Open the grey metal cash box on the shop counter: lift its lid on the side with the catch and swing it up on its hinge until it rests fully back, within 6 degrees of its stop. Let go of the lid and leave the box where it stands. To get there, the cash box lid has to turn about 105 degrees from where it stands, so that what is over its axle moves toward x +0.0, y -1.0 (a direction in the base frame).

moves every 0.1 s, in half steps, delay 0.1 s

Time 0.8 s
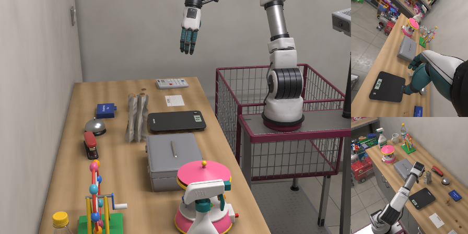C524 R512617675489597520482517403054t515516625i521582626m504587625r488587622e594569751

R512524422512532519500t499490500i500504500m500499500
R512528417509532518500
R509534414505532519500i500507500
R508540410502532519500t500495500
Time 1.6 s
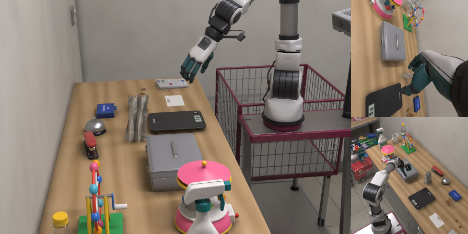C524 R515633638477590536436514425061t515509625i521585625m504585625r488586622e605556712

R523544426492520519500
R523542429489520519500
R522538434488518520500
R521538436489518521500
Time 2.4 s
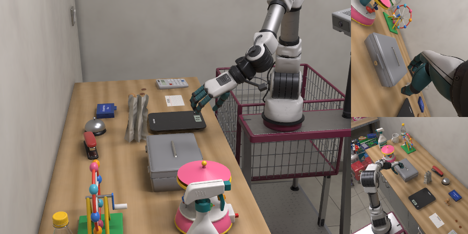C524 R522652608459586531418481446061t515509625i521585625m504585625r488586622e601557682

R509542447480512533500
R507540451480508533500
R507542454479506532500
R505546458479504532500
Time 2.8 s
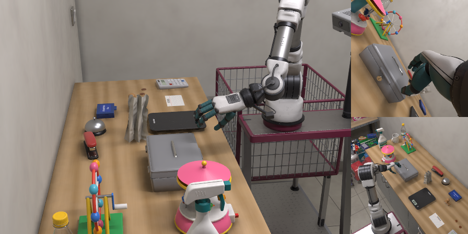C524 R523661596442578524422455456061t515509625i521585625m504585625r488586622e601563663

R504550464480502533500e514554395
R505552471482500532500
R504544479484498525500
R502536486488498520500
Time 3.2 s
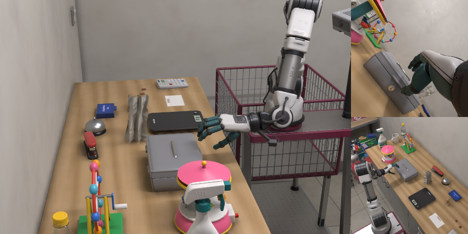C524 R523672588426566514434433465061t515509625i521585625m504585625r488586622e603573641

R499522493493500513500
R500512497496500508500
R501504502
R501502502498500501500
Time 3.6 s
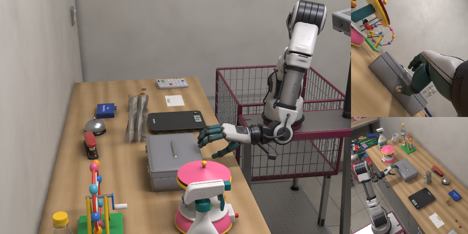C524 R522677586420560510441426468061t515509625i521585625m504585625r488586622e604581631

hold
hold
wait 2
R502496503
R504494505
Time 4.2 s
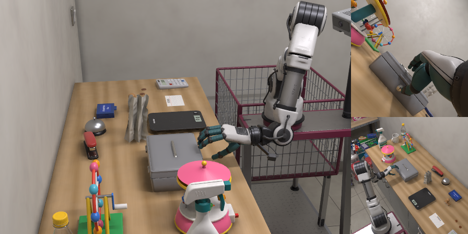C524 R522677586420559510441426468061t515509625i521585625m504585625r488586622e604582630

R504492505
hold
hold
hold
R484500502
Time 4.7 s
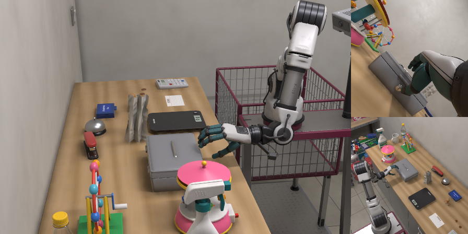C524 R523677586420559510441426468061t515509625i521585625m504585625r488586622e604581631

R467502500
R457504500
R463502501
R470498501
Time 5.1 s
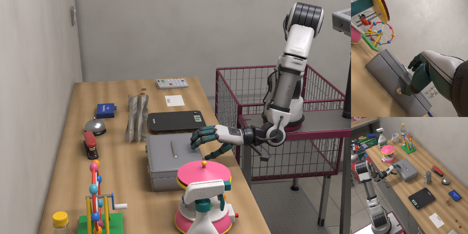C524 R516678586420559510441426468061t515509625i521585625m504585625r488586622e601583629

R482494499
R490488500
R497482502
R498476504499500496500
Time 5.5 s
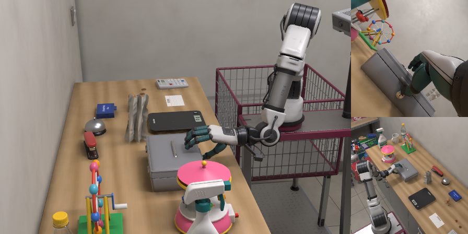C524 R512677585420560510441426468063t515507624i521585625m504585625r488586622e599583629

R495472504498500491500t500503500
R490464503496500488500t499505500
R485460504496500485500t499502500i500495500m500495500r500495500
R478458504495502481500t499506500i500498500m500499500r500494500
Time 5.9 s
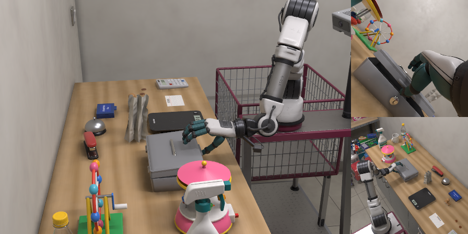C524 R510672585425565509436430470066t516504624i521585625m504585625r488586622e598578635

R470456503494502479500t499510500i500496500m500498500
R465450504493502475500t499514500i500497500m500499499
R464444506492502471500t500509501i500498500m500499500
R464440506493502468500t500508500i500498500m500499500
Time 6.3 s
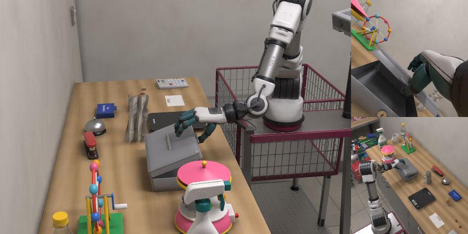C524 R504663586437577508424441474056t516510624i521580625m504582625r488580622e596571645

R460438504491504466500t499503500i500501500m500501500
R451438503490506465500t499505500i500499500m500500499
R444440500492506463500t499505500
R435446498493506465500t499510499i500493499m500493500r500496500
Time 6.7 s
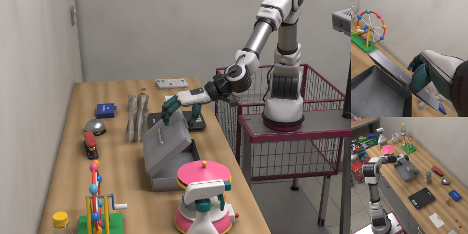C524 R495652586459591505410460480052t516514625i521579626m504582625r488580622e592566657

R426454497493506465500t500510498i500493499r500493500
R422466495493506465500t500509498i500493499m500493500r500492500
R422472495494506467500t500508499i500494500m500494500r500493500
R425482495495506468500i500495500m500495500r500494500
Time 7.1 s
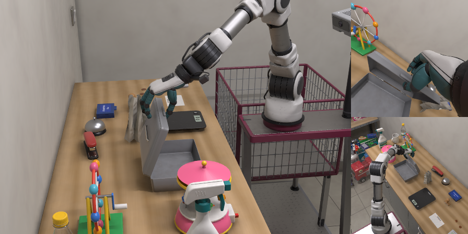C524 R480644584484599502402484486035t516523623i521572624m504575625r488573622e580568658

R431490496497504470500t500506500i500495500m500495500r500495500
R435496498499502473500t500505499i500495499m500495499r500495500
R445500497501500479500t500505499i500495499m500495499r500495500
R458504498501500482500t500504499i500495499m500496500
